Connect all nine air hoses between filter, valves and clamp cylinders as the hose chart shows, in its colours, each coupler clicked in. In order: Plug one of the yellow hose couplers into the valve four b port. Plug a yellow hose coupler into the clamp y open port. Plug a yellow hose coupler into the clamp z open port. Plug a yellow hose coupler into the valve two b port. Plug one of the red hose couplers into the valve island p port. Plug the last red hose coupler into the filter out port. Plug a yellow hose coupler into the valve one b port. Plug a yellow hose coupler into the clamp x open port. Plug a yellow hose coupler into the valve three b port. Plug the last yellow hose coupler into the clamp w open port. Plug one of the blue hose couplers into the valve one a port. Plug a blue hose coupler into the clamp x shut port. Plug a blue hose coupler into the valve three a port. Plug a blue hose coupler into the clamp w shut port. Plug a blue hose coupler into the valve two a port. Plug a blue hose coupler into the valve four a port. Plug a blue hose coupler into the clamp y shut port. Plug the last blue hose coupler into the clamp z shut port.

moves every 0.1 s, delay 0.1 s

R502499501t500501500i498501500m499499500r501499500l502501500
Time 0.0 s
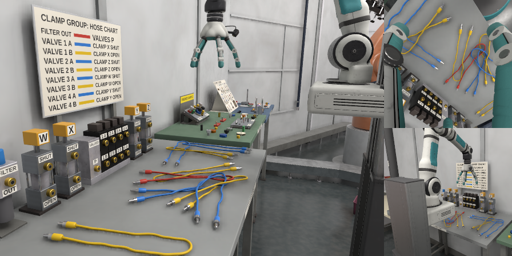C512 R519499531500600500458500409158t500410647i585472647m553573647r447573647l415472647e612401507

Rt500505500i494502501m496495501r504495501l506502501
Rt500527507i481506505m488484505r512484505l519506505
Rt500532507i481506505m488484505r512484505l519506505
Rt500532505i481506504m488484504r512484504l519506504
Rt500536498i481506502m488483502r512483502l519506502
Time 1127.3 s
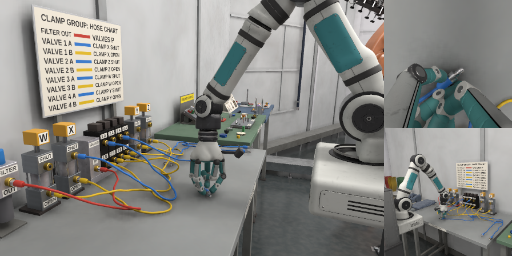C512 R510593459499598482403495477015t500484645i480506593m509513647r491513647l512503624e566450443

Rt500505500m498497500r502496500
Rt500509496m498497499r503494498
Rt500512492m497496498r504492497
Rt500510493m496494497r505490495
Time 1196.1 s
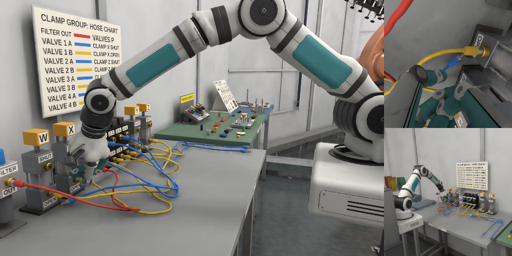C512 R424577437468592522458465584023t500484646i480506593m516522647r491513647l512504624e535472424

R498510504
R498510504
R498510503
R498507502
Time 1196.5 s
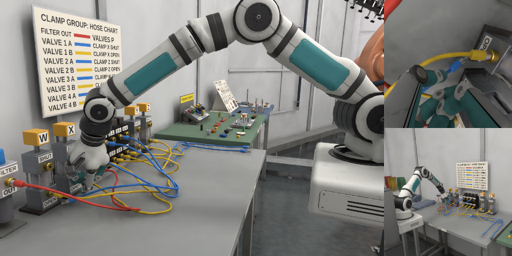C512 R423583439468592523455464582023t500484646i480506593m516522647r491513647l512504624e532475424

R499505502
hold
hold
hold
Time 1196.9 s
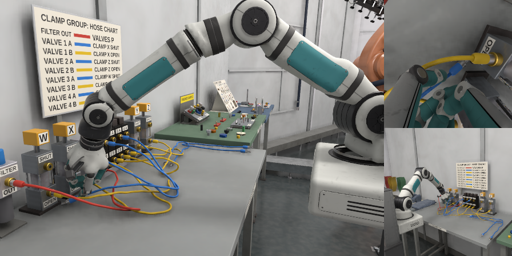C512 R422584439468592523455464582023t500484646i480506593m516522647r491513647l512504624e532477425

hold
R500501501
R500502502
R500504502500499501500
R499504502501499501500
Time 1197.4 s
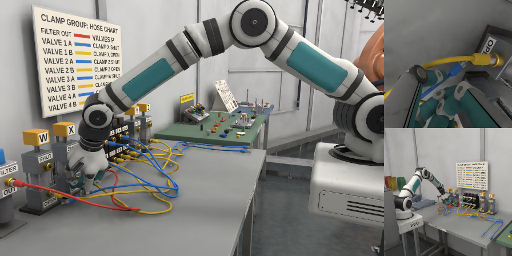C512 R421585440467592523455464582023t500484646i480506593m516522647r491513647l512504624e531477425

R499505503501499501500
R499505502
R500505502501499501500
R500504503
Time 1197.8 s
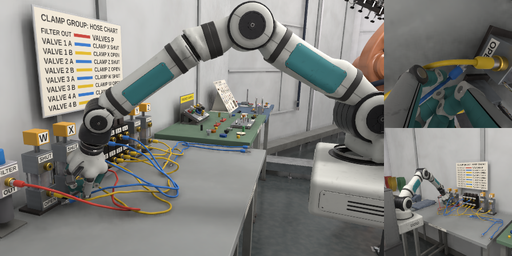C512 R420588441466591524454462580023t500484646i480506593m516522647r491513647l512504624e530479425

R499505503501499501500
R499505503
R499504502
R500503502500499500500
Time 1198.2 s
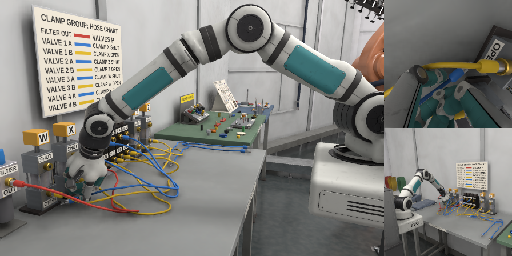C512 R420590441465591524454461580023t500484646i480506593m516522647r491513647l512504624e529480425

hold
hold
R501499500501500501500
hold
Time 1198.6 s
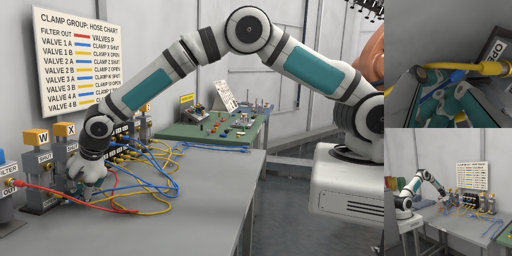C512 R419591442465590524453461579023t500484646i480506593m516522647r491513647l512504624e529481425

hold
R501500501500500500500
R501501502
hold
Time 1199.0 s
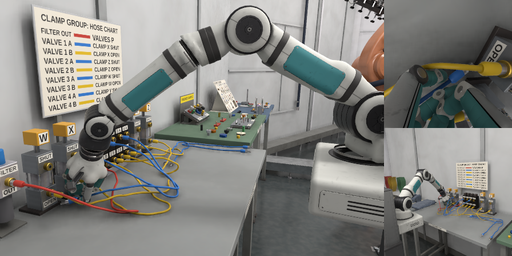C512 R419591442465590524453460579023t500484646i480506593m516522647r491513647l512504624e529481425

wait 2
Rt500508500r505493499
hold
Rt500506500r505493499
hold
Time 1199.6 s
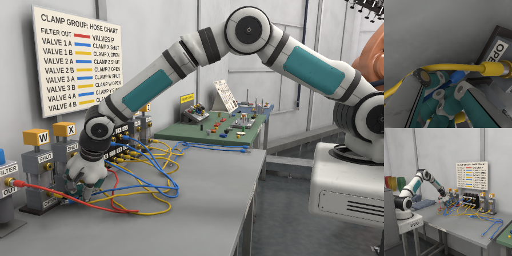C512 R419591442465590524453461579015t500490647i480506593m516522647r494509647l512504624e529481425

hold
hold
hold
Rt500505497
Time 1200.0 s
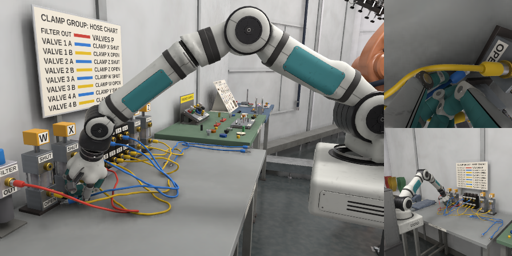C512 R419591442465590524453460579015t500488648i480506593m516522647r494507647l512504624e529481425

hold
hold
R502497500
R503496500
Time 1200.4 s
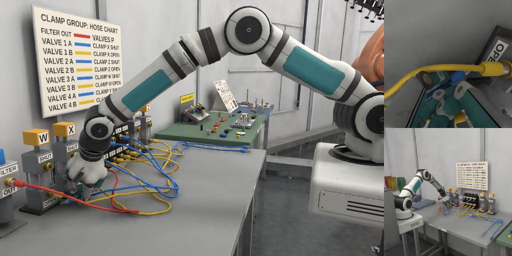C512 R419591442465590524453460579015t500489648i480506593m516522647r494507647l512504624e529481425

R504495500
R505495499
R505495499
R505494499
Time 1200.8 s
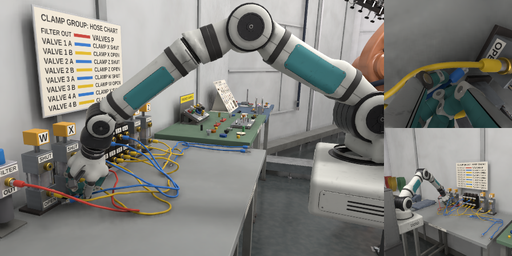C512 R421590441465590524453460579015t500489648i480506593m516522647r494507647l512504624e530479425

R506493500
R507492500
R507492500
R507492499
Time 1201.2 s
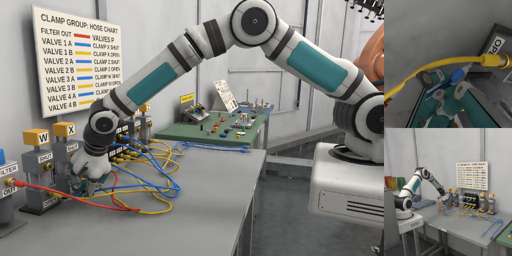C512 R423587441465590524453460579015t500489648i480506593m516522647r494507647l512504624e532477425

R507494499
R505495500
R503496500
hold
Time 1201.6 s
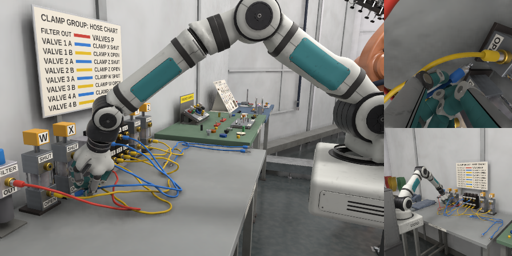C512 R425585441465590525453460579015t500489648i480506593m516522647r494507647l512504624e534474425

hold
R502496500499501501500
R503493498498502502500
R504490496497503503500
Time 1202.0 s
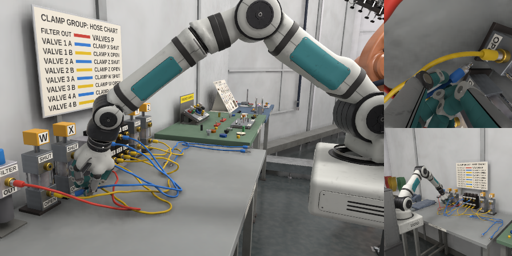C512 R425584440464590524455461580015t500489648i480506593m516522647r494507647l512504624e535473425

R504487493496503505500
R504485493496504505500
R504485493496504505500
R503487493496505505500
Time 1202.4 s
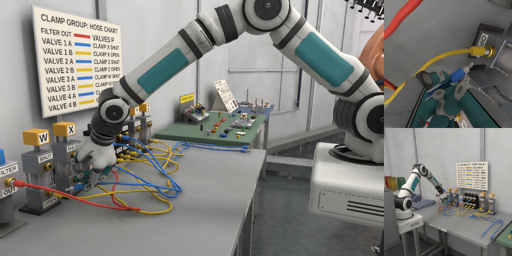C512 R426578437459589521462463585015t500489648i480506593m516522647r494507647l512504624e539468424

R503489494496506505500
R502491495496507504500
R501491496496507504500
R501492496496508504500
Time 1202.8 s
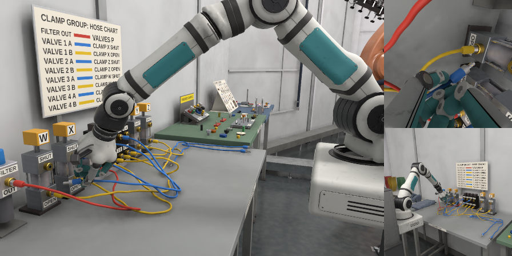C512 R426575435455587520472465590015t500489648i480506593m516522647r494507647l512504624e541466423

R501493495496508504500
R500492495496508504500
R501492496496507504500
R501492495496507504500
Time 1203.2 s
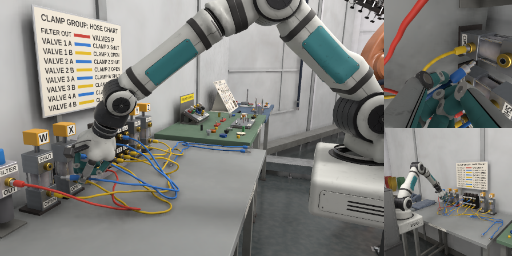C512 R426571432452585520487470595015t500489648i480506593m516522647r494507647l512504624e543464422

R501492495496508504500
R501493495496508504500
R500493496497508504500
R499493497497508504500
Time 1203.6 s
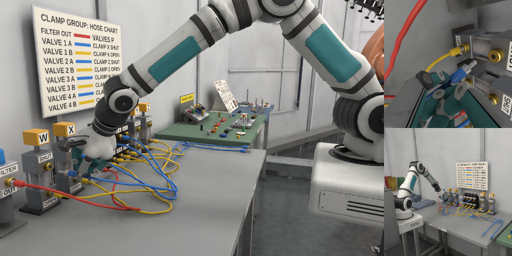C512 R426569430450584522500475597015t500489648i480506593m516522647r494508647l512504624e544462421

R498494497498508504500
R498494496498509503500
R498494496498509503500
R499494497498508503500
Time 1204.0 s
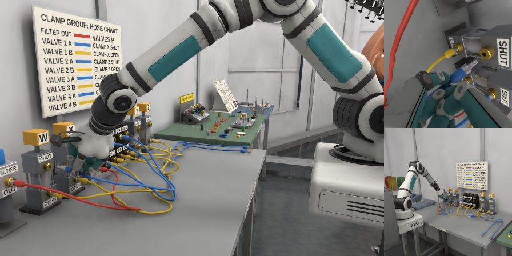C512 R424567428449582526514479597015t500489647i480506593m516522647r494508648l512504624e544463419

R499495498498508503500
R499495498498506502500
R499497499499504502500
R500498500
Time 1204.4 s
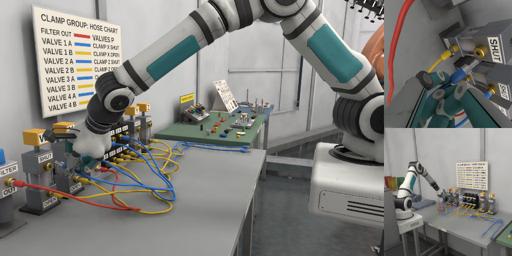C512 R423565428448581528524482595015t500490647i480506593m516522647r494508648l512504624e544463418

hold
R502498500
hold
hold
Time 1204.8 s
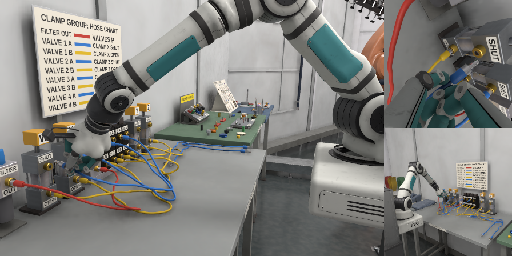C512 R423565427448581529524482595015t500490647i480506593m516522647r494508648l512504624e544463418

hold
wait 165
R501499501499501498500
R500499501499502496500
R500500501499502495500
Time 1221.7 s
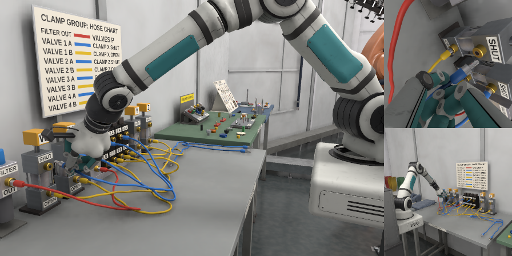C512 R423565428451582529525482595015t500490647i480506593m516522647r494509648l512504624e543464418

R500500501499502495500t500504498
R499499501499502495500
R499499501499502494500
R500500501499502494500
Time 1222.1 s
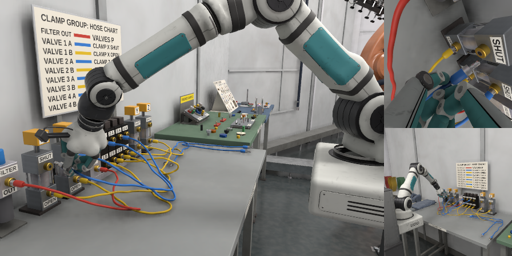C512 R423566428458586529526481595015t500490647i480506593m516522647r494509648l512504624e541466418

R500500502499502495500
R499500502499502495500
R499499501499502494500
R500500501499503494500
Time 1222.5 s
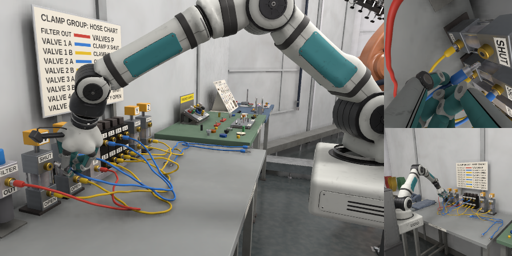C512 R422566428468590529527480594015t500490647i480506593m516522647r494509648l512504624e536471418

R500499502499503495500
R500499502499502494500
R499499501499502494500
R499500501499502495500
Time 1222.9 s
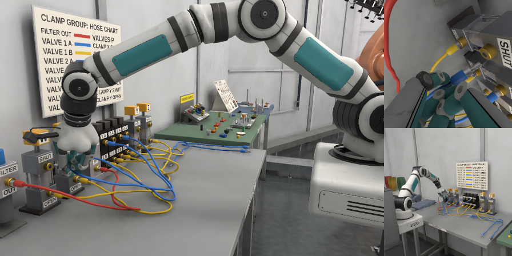C512 R422567428477593528529479593015t500491647i480506593m516522647r494509648l512504624e533476419

R500500501499501497500
R501499501499501498500
hold
R502499500500500500500
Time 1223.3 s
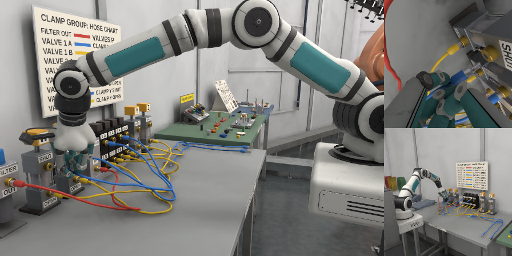C512 R421567429481594527530479593015t500491647i480506593m516522647r494509648l512504624e531478419

hold
hold
hold
R500498501500500499500
R498498501499501498500
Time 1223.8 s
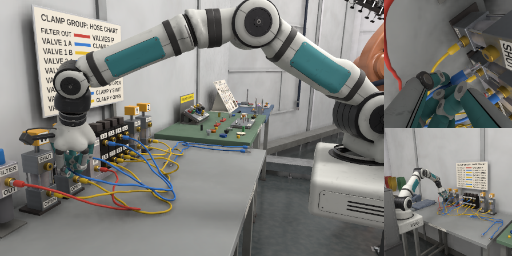C512 R421567429481594528529479593015t500491647i480506593m516522647r494509648l512504624e531478419

R497499500499501497500
R497498500499501497500
R497498500499501497500
R498498500
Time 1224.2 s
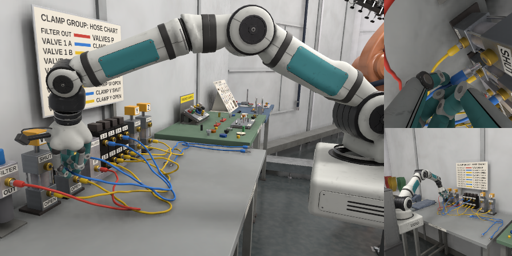C512 R420567428486595526530479593015t500491647i480506593m516522647r494509648l512504624e527484419

R500499500500500499500
hold
hold
hold
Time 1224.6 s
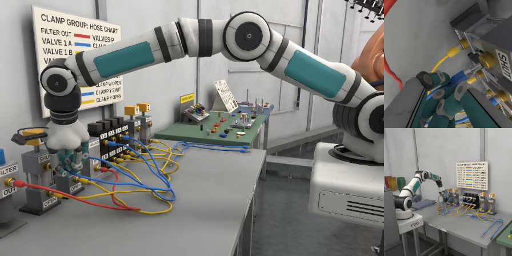C512 R419567428487596526529478593015t500491647i480506593m516522647r494509648l512504624e527485419

R501499501
R500499502
R499499502
hold
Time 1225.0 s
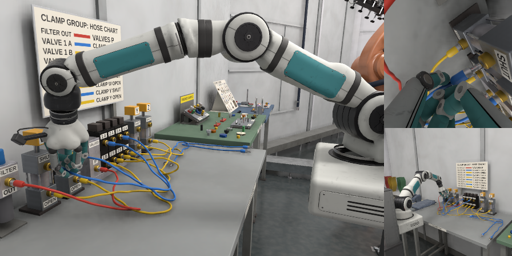C512 R418567429487596526529478593015t500491647i480506593m516522647r494509648l512504624e526486419

R500499501
R499499501
R499499502
hold
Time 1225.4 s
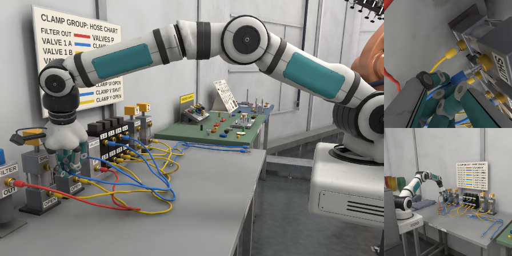C512 R417567429487596526529478593015t500491647i480506593m516522647r494509648l512504624e526487419

R501498501
hold
hold
R501498500500498501500
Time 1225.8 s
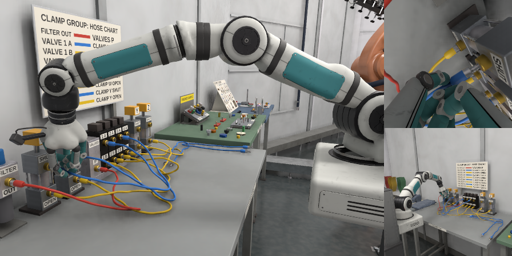C512 R417567429487596526529478593015t500491647i480506593m516522647r494509648l512504624e525487419

R501497500500497501500
R501496500500496502500
R501496500501495502500
R501497500501495502500
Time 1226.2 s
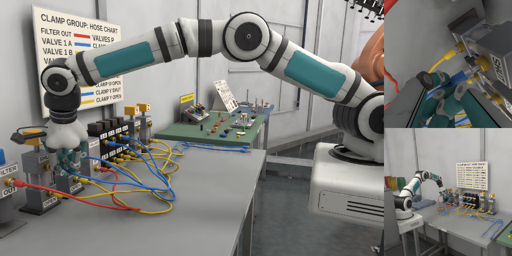C512 R417566429484595526524478595015t500491647i480506593m516522647r494509648l512504624e527484419

R501497499500495502500
R501496499500495502500
R501496500500495502500
R500497501500496501500
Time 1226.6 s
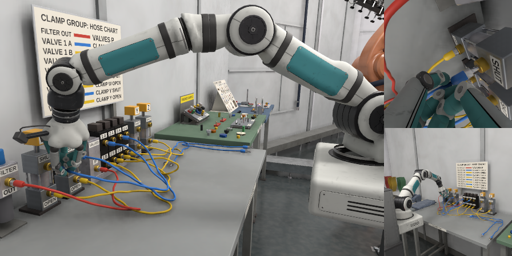C512 R417565428479595525517478596015t500491647i480506593m516522647r494509648l512504624e529481419

hold
hold
hold
R500499501
R499498501
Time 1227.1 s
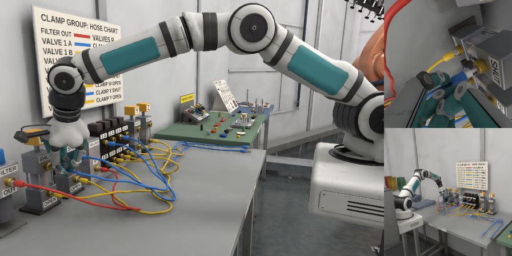C512 R417565429479595525516478596015t500491647i480506593m516522647r494509648l512504624e529481419

R498498501
R498498501
R498498501
R498498501t500504497
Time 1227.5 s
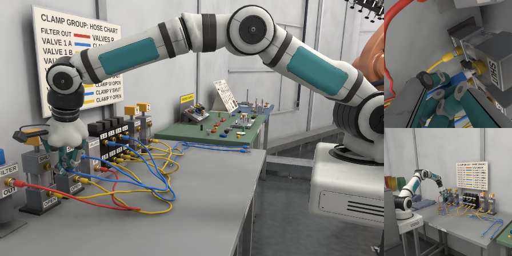C512 R416565428479595525516478596015t500491647i480506593m516522647r493508648l512504624e528482419

Rt500506496
R500499501t500505497
Rt500504498
Rt500503499
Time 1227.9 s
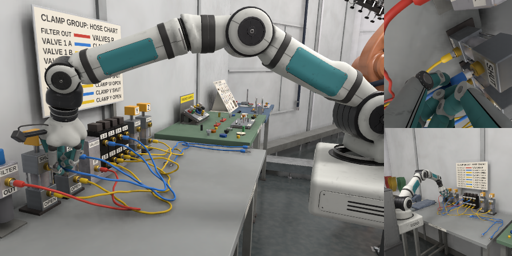C512 R415565428479595525516478596015t500491646i480506593m516522647r494508648l512504624e528482419

hold
R500499502
R499498502
R498498502t500505496
